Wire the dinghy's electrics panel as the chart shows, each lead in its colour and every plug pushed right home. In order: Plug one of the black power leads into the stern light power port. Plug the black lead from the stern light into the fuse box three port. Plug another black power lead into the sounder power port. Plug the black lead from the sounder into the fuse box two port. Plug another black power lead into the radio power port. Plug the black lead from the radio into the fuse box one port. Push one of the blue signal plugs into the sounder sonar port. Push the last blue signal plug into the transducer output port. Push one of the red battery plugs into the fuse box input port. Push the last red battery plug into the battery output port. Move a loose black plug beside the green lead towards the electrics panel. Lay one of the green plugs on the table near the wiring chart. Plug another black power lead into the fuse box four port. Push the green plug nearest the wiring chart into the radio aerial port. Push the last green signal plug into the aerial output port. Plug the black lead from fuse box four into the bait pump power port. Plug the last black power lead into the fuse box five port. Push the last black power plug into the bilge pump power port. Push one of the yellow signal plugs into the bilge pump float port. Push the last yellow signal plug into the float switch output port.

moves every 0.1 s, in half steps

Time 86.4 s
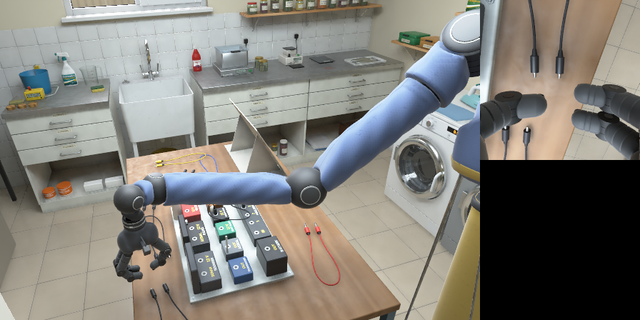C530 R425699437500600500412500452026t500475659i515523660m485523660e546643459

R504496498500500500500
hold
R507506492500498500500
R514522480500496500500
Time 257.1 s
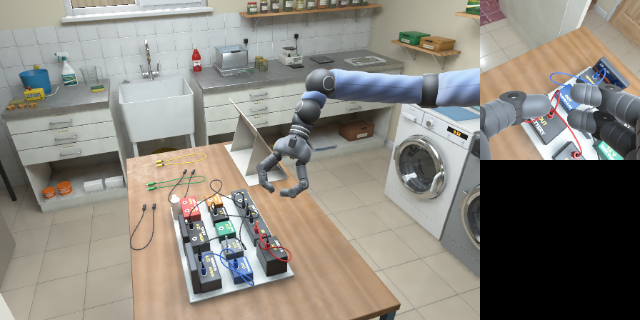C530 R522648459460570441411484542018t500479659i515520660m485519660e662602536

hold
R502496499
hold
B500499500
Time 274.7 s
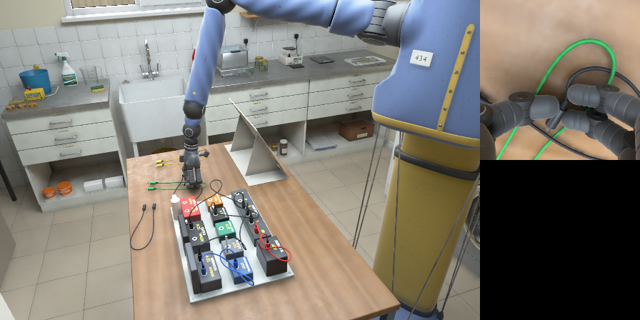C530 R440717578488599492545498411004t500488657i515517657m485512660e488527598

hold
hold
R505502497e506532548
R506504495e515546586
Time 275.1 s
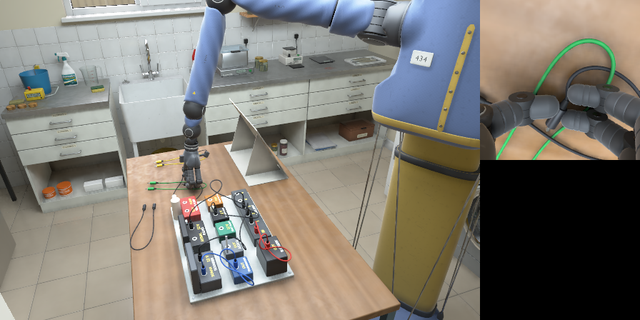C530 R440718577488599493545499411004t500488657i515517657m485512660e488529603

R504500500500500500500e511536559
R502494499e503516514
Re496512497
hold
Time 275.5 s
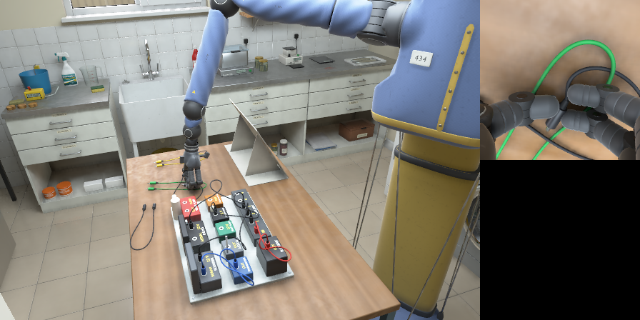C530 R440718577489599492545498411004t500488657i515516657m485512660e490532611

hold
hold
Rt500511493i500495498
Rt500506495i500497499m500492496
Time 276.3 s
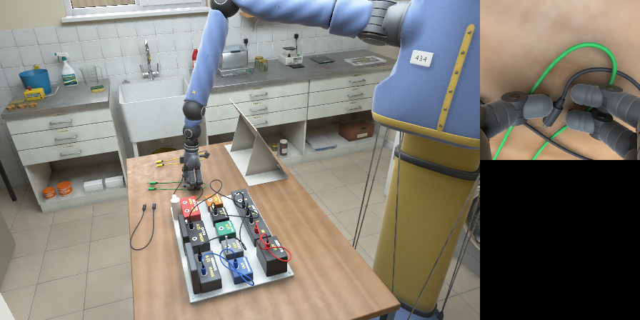C530 R440718577489599493545498411019t500478659i515521659m485519660e490532611

Rt500496501
Ri500501501m500501500
Rt500501500
Rt500501499
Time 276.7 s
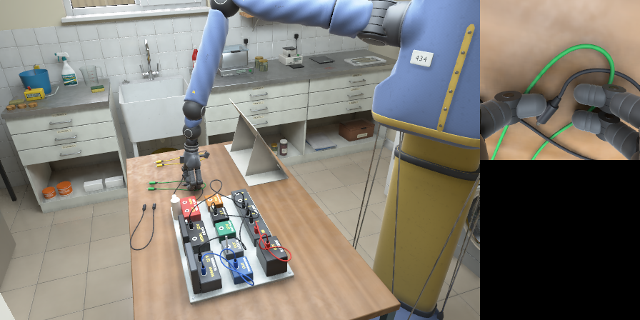C530 R440718577489599493545498411026t500475659i515523660m485524660e490532611

hold
Ri500501501
hold
hold
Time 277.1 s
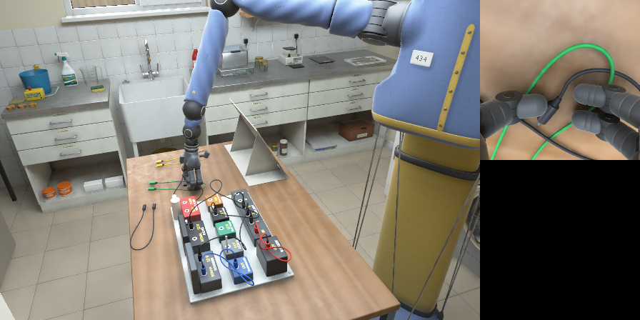C530 R440718577489599493545498411025t500475658i515523660m485524660e490532611

hold
R504484500
R504470498
R502460499
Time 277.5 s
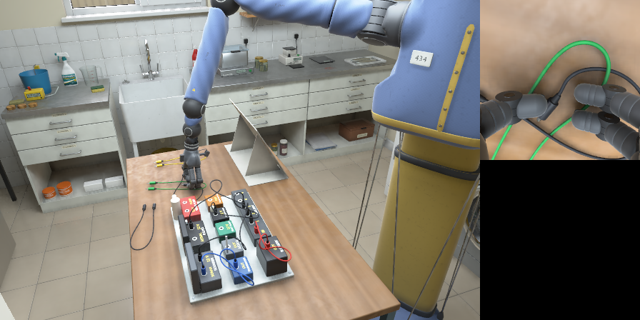C530 R440715577489599492545498411026t500475658i515524660m485524660e491530613

R500456500496500502500
R496450497491502504500e515472526
R494442496485504505500e518474538
R490440494483504506500e526480554
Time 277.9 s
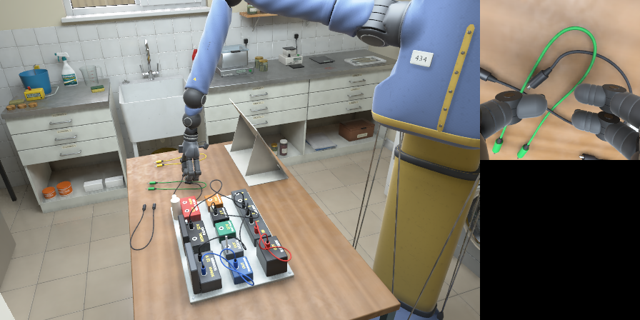C530 R439704576486598486544494410026t500475658i515524660m485524660e496522620

R491444495481504507500e530488561
R488444495481504507500e530494561
R490446494481504507500e530496557
R487450497478504506500
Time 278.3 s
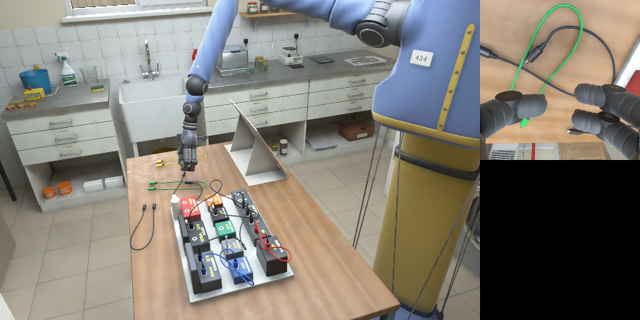C530 R436693575480594473542483411026t500475658i515524660m485524660e503518633

R475458508470506503500
R464468518463506502500
R458478523461506501500
R452496530457506499500
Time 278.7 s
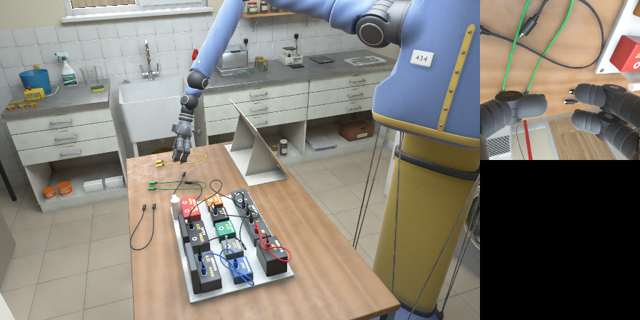C530 R428685577477584452538462416026t500475658i515524660m485524660e511523647

R449514536456506497500
R450522538462506496500
R456518528478506495500
R463514520493508495500
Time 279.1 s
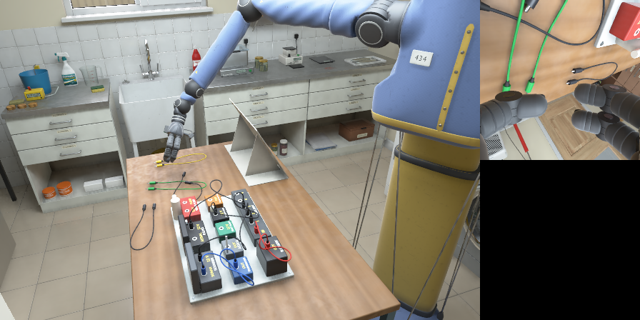C530 R416689584477570433533440427026t500475658i515524660m485524660e516546658

R465510515501508493500
R467508514503506492500
R476506510508506494500
R487502502515506495500
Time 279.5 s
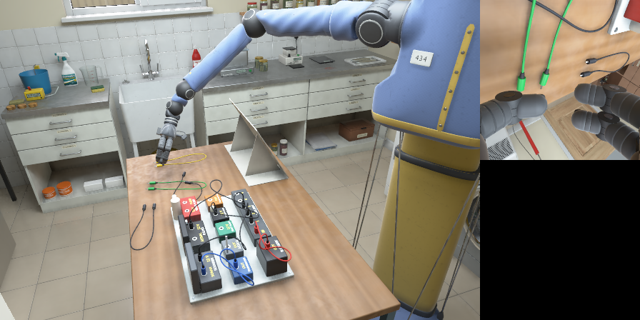C530 R408693587478573435526440424026t500475658i515524660m485524660e520562662

R492498497520504495500
R494498496520504495500
R494500496520504495500
R491498495522504496500
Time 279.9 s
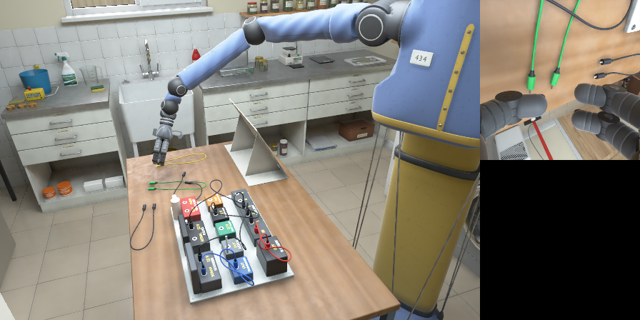C530 R405694586479582446521450416026t500475658i515524660m485524660e519570661

R491498495522504496500
R489498496522504496500
R491500495522504496500
R490500494522504496500
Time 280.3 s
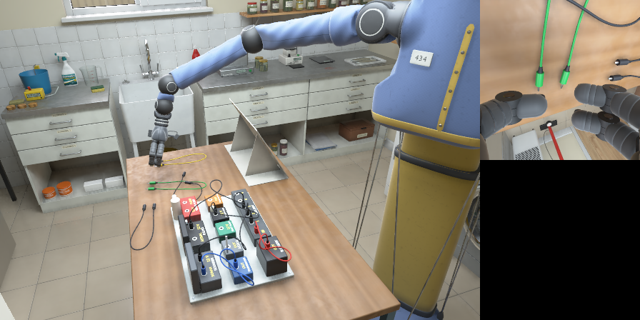C530 R402695585481590460517463409026t500475658i515524660m485523660e516578655

R488500495524506495500
R486502494526506494500
R483500493529506495500
R483502493529506495500
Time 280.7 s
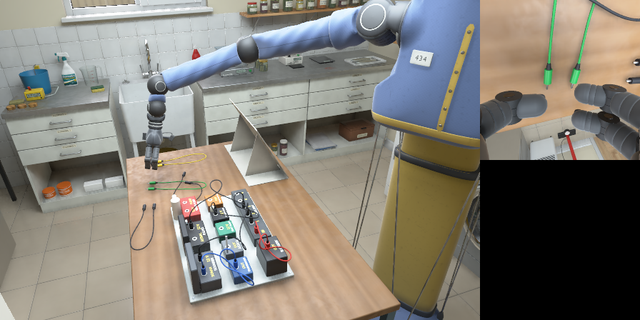C530 R399697584484596478512480403026t500475658i515524660m485523660e511586645

R486502494527506496500e465548419
R488502493527506496500e464536417
R491500495523506498500e467520429
R495496498513504500500
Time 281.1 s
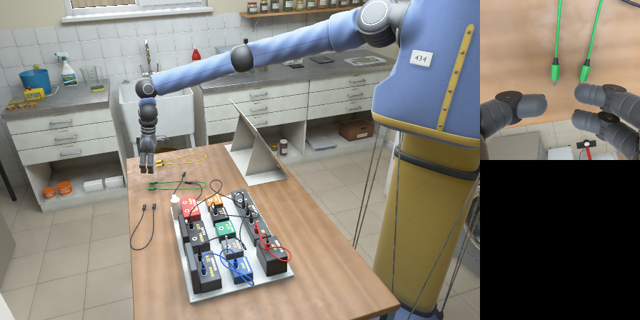C530 R395698583487599496507497400026t500475658i515524660m485523660e504592631

hold
hold
R512516505502498495500
R517538507503498487500
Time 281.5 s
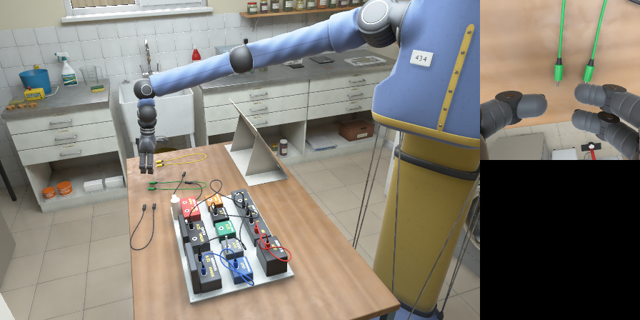C530 R396699584489599498508499400026t500475658i515524660m485523660e503593629

R521550507504500485500
R520548510504498485500
R518538509502498490500
R513524505502500495500
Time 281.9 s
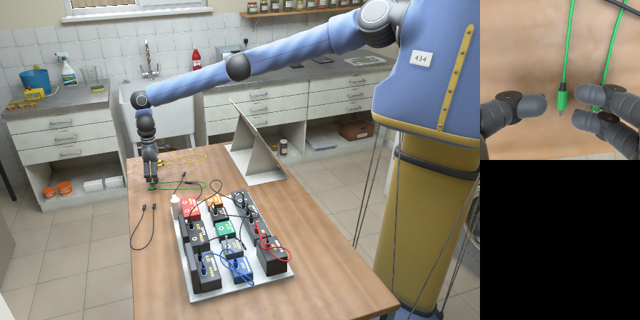C530 R399711586499600499509499400026t500475658i515524660m485523660e501598620

R509518505
R507516501
R504516500
R501514502
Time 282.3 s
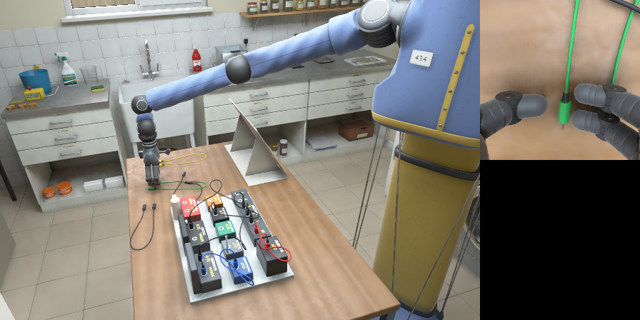C530 R400715586501600500509500400026t500475658i515524660m485523660e500600617

R502508508
R503504514
R503504516
R504504513
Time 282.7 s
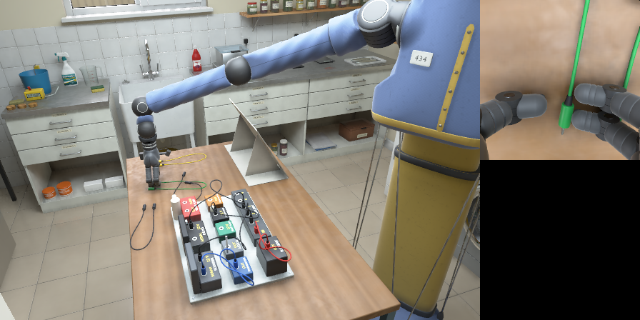C530 R399718589501600500509500400026t500475658i515524660m485523660e500601616

R504500507
hold
Ri500499500
hold
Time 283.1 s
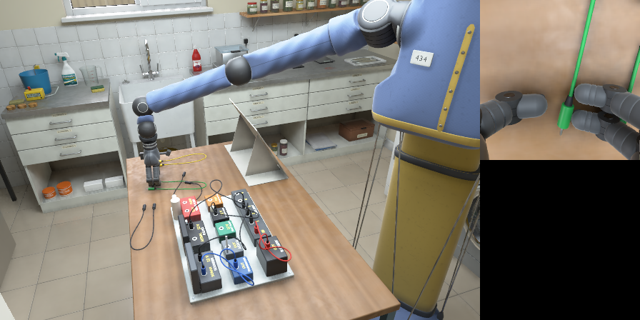C530 R399718590501600500509500400026t500475658i515524660m485523660e500601616

Rt500504500i500496500m500496500
Ri500495500
Rt500504500m500496500
Rt500503501i500496501m500496501
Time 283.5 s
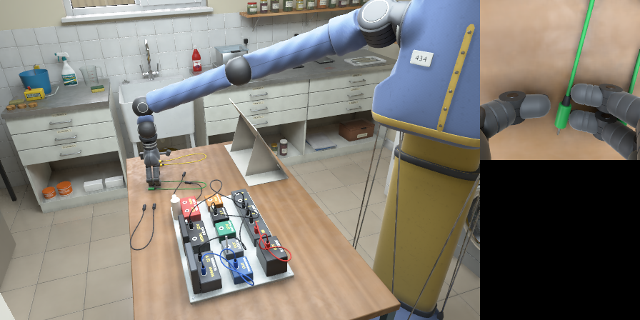C530 R399718590500600500509500400018t500479658i515519659m485520659e500601616

Ri500496501m500496501
Rt500503501i500496501m500496501
Rt500503500i500495500m500495500
Rt500504500i500495500m500495500
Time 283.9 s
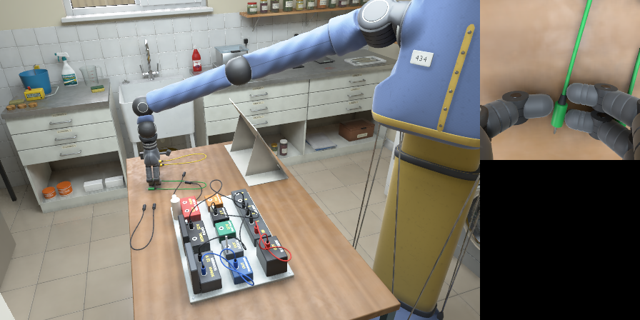C530 R399718590500600500508500400011t500482659i515515660m485516660e500601616

Rt500504500i500495500m500495500
Rt500499500i500495500m500500501
Ri500495500m500501500
Rt500500499i500499499m500499499
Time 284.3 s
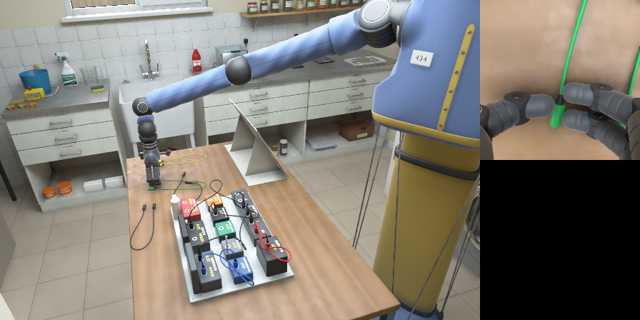C530 R399718590500600500508500400008t500482659i515511660m485513660e500601616

Rt500506497i500497498m500495498
Rt500512495i500493496m500491496
Rt500515492i500490494m500488494
hold
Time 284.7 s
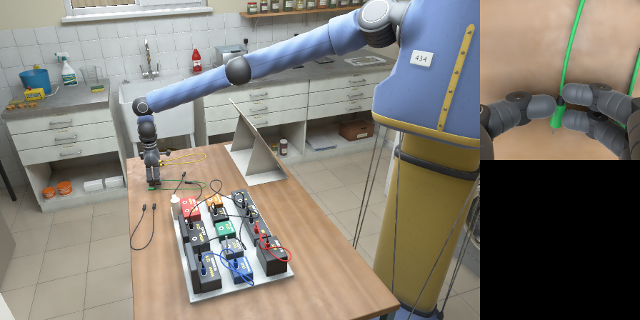C530 R399718590500600500509500400004t500485658i515511659m485512659e500601616

hold
Rt500512493
hold
Ri500489494
hold
R505496502
R504484500
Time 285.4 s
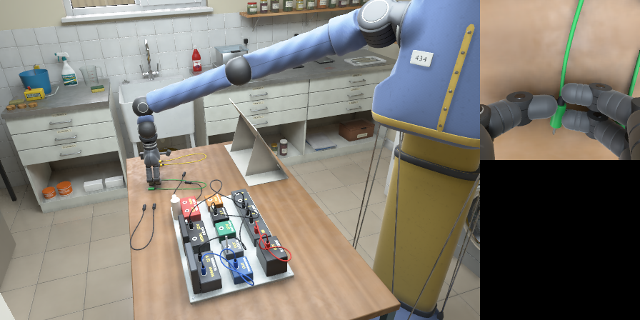C530 R399718590500600500508500400003t500486658i515511659m485512660e501601616

R506466499t500511494i500491495m500490495
R510450506499504503500t500508496i500493497m500492497
R516442519497510504500t500509495i500492496m500491496
R523430533496520506500t500511494i500491495m500490495
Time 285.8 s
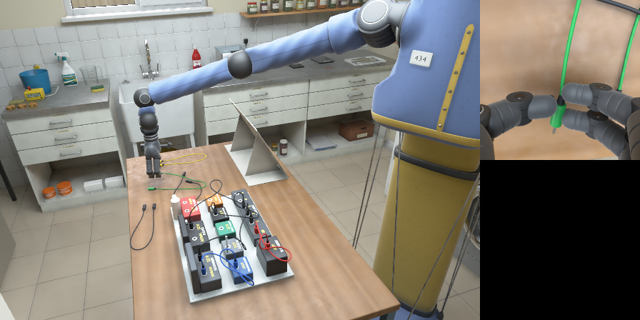C530 R401708592498600499503500400004t500486658i515511660m485513660e503596625

R527418542494528510500t500513493i500489494m500488494
R536422547494534510500e532432593
R548436548494540505500e527414583
R560448549494546501500e527400574
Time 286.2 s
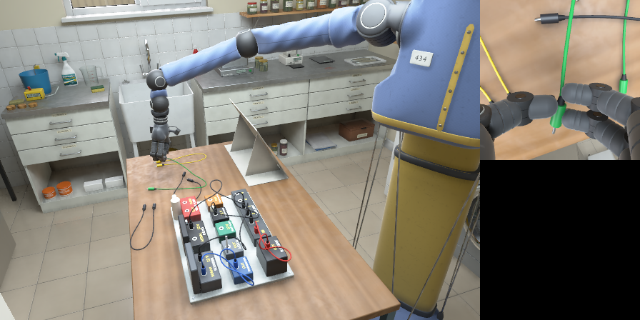C530 R409693602491600498475496403003t500486658i515511660m485512660e511579647

R573464553492552497500e530398566
R585476556493560495500
R593484553493564495500
R595494549495564494500
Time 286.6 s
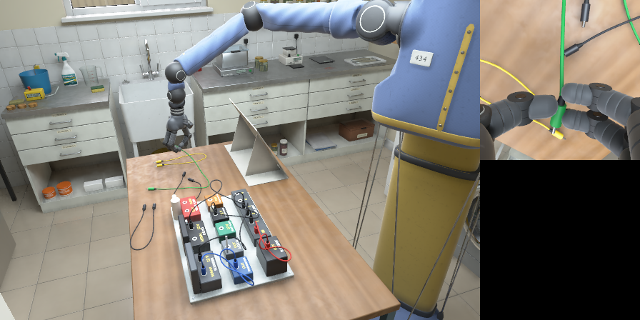C530 R427689613492600498435494424003t500486658i515511660m485512660e518553661

R596510537496564493500
R599528525496564493500
R601542515496564491500
R598550510498562492500
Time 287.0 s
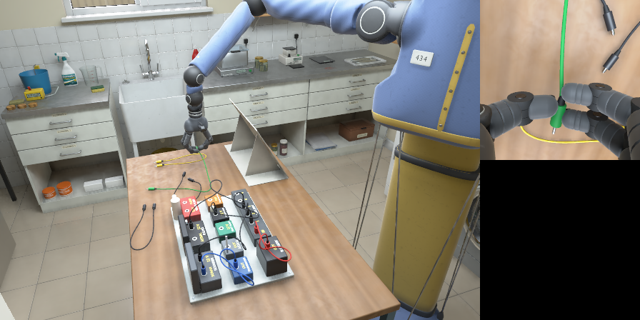C530 R449697618497600499407497464003t500486658i515510660m485512660e521539664

R590554507499552494500
R571552503499538494500
R547550499500522496500
R529550495
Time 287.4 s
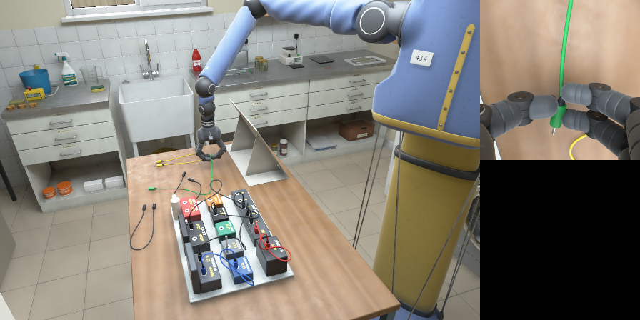C530 R462709618500600500401500488002t500486658i515510660m485512660e521541664

R515542495t500511493
R508530498t500510494i500491495m500489495
R506526499t500509495i500492496m500490495
R504520500t500510494i500491495m500489495
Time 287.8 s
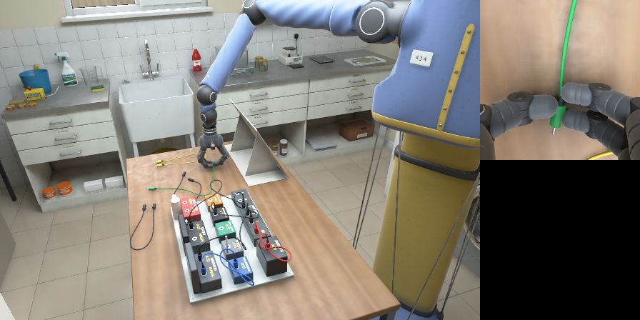C530 R463717617501600500401501488002t500486658i515510660m485512661e520548664

R503508501t500509495i500492495m500490495
R502500499
hold
hold
hold
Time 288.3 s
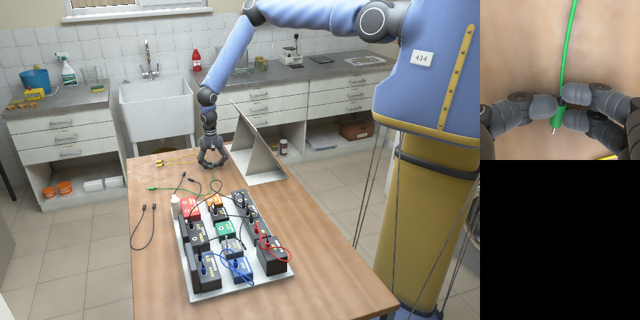C530 R463718617500600500401500488002t500486658i515510660m485512661e520549663

Rt500504497i500497497m500496497
Rt500495501i500507499m500505499
Rt500490500i500511499m500510499
Rt500489501i500512500m500511500
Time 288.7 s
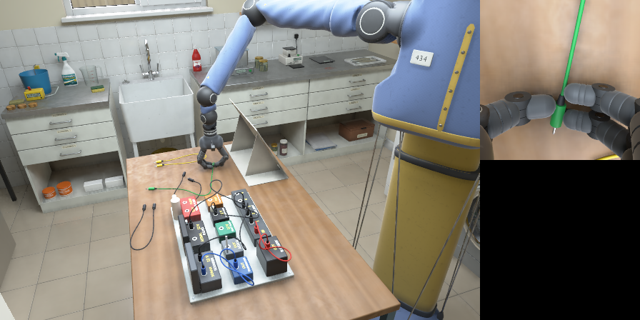C530 R463718617500600500401500488011t500482658i515515659m485516660e520549663

Ri500509501
Rt500497500m500504500
Ri500501500m500501500
hold
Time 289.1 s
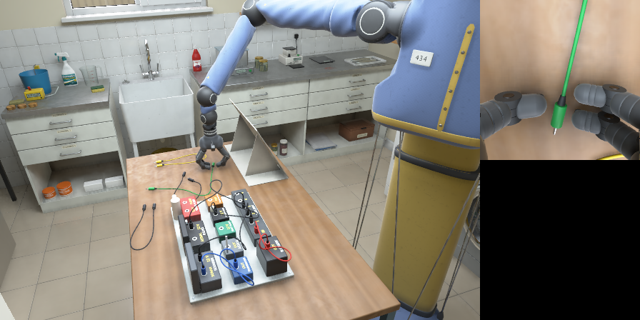C530 R463718617500600500401500488026t500475658i515523660m485524660e520549663

hold
hold
hold
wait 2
R504492500
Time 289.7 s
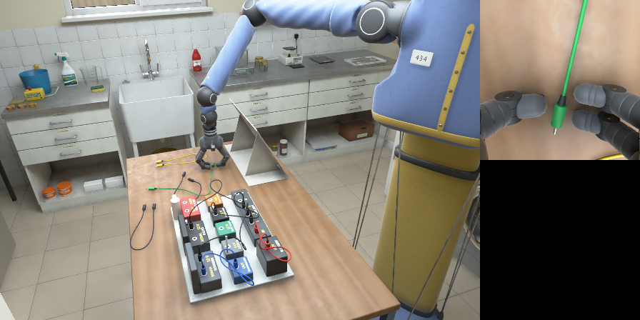C530 R463718617500600500401500488026t500475658i515523660m485524660e520549663

R504480500
R502468499
R499460498498502501500
R491456495
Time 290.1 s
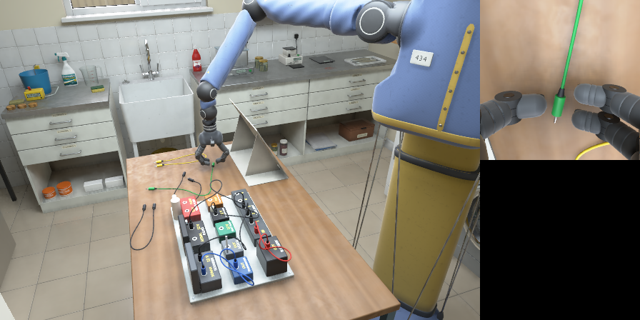C530 R462711617500600499401500489026t500475658i515523660m485524660e521544664

R469454486497506504500
R447452479496510506500
R431450474495512507500
R423456471493512508500
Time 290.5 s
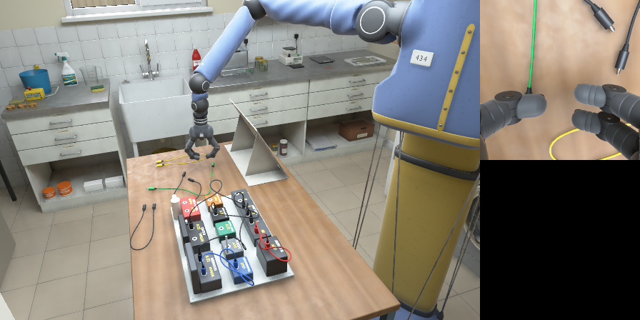C530 R449701612495600496400495496026t500475658i515523660m485524660e521542664

R418470469493514508500
R420484468493514508500
R438496474495512507500
R457498481496508506500
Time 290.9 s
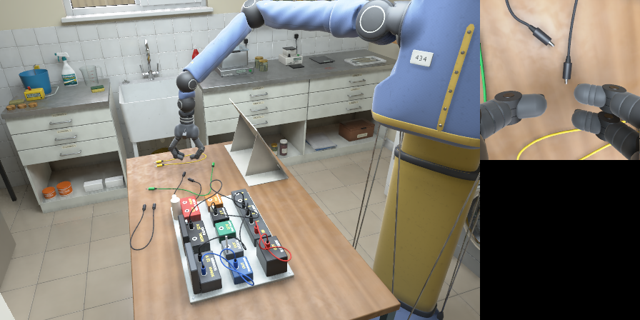C530 R433699606490599492401491506026t500475658i515523660m485524660e519551662

R482496491
hold
R504496498
hold
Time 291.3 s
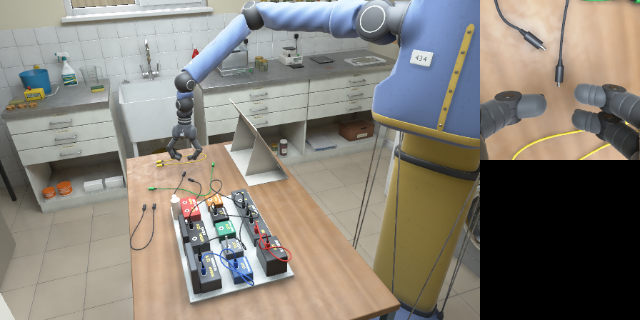C530 R431699605489599492401490507026t500475658i515523660m485524660e519553662

R501502497500500500500
R497520486503500496500
R494538474506502490500
R492552466511502486500
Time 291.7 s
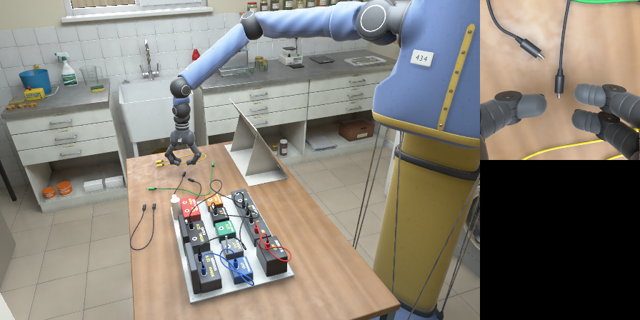C530 R429705602494600494400494507026t500475658i515523660m485524660e516563658

R494554465512500488500
R499548471509500491500e475582445
R502534486e483552461
R503526496
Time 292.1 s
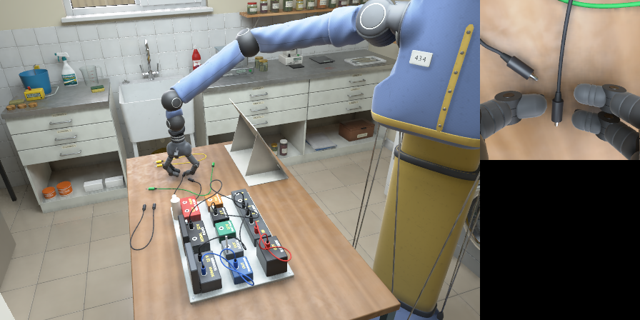C530 R428716597500600499400500507026t500475658i515523660m485524660e512579650

R507524501
R504512500
hold
hold
Rt500505500i500496500m500496500
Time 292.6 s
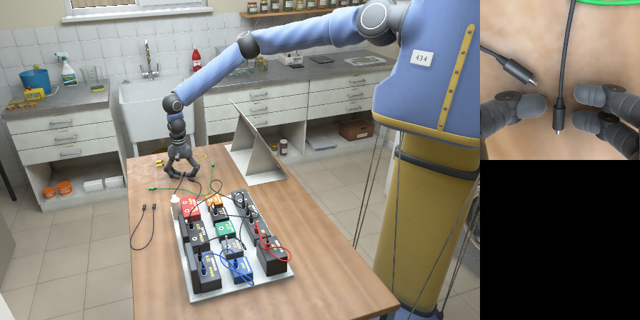C530 R429718597500600499400500507026t500475658i515523660m485523660e512581648

hold
Ri500496500m500496500
Rt500503501i500496501m500496501
Ri500496501m500496501
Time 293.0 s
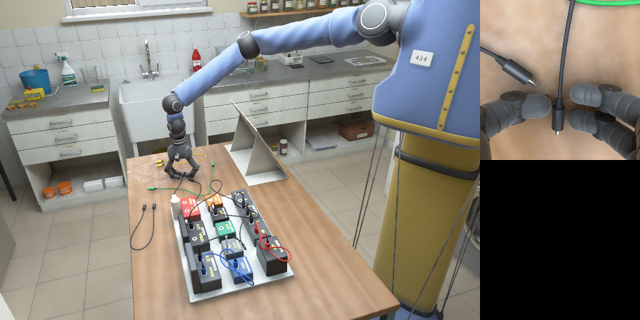C530 R429718597500600499400500507017t500480658i515519660m485519660e512581648

Rt500503501i500496501m500496501
Rt500503500i500495500m500495500
Rt500504500i500495500m500495500
Rt500504500i500495500m500495500
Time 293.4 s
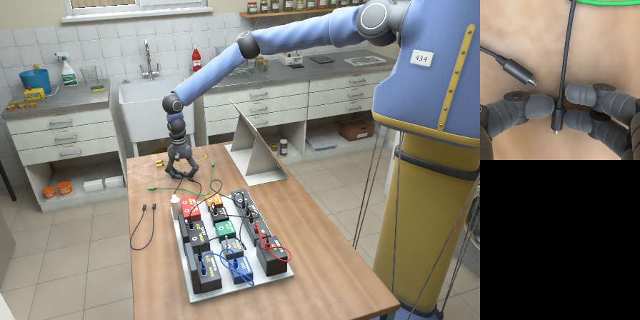C530 R429718597500600499400500507009t500483659i515514660m485514660e512581648

Rt500499500i500495500m500501500
Rt500498500i500495500m500501500
Ri500494500
Ri500495500
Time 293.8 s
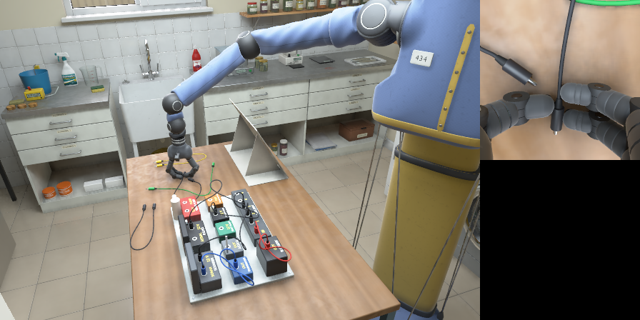C530 R428718597499600499400500507007t500482658i515509660m485514660e512581648

Ri500495500
Rt500501500i500499500
Rt500507497i500496497m500495498
Rt500512494i500493495m500491496
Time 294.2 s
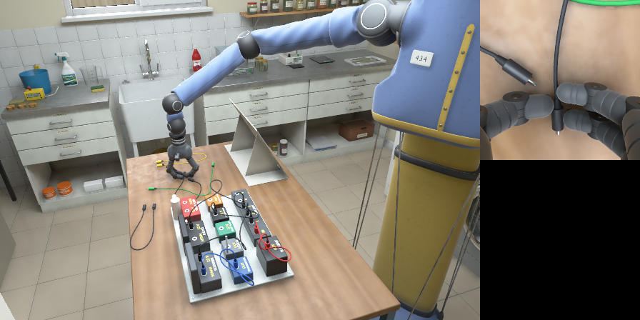C530 R429718597499600499400500507005t500483658i515506660m485514660e512581648

Rt500514492i500490493m500488494
Ri500491495
Rt500512494
hold
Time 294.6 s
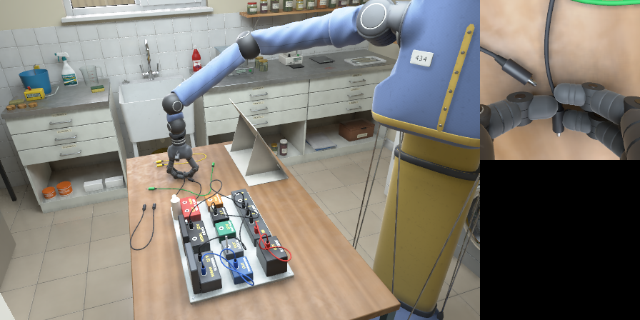C530 R429719597500600499400500507000t500486657i515503658m485513659e512581648

Ri500492495m500488495
Ri500491495
R503494501t500512493
R503480501
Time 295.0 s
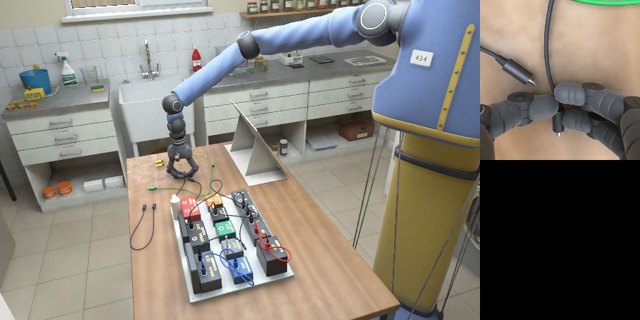C530 R429718597500600499400500507000t500486658i515504659m485513660e512581648

R503462501t500511494i500492495m500489495
R504450500t500508496i500495497m500492497
R504444498501500502500t500505497i500496498m500493497
R505446487502498508500m500493497
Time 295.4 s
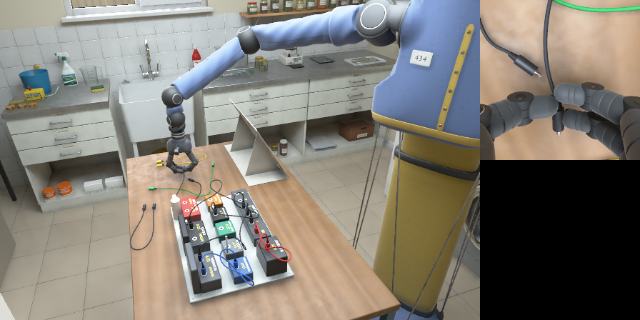C530 R429709597499600500400499507000t500486658i515504659m485513660e513575651

R507448474503494516500t500506497
R516448450509490531500
R520444428511488546500t500507497
R528440411511486555500
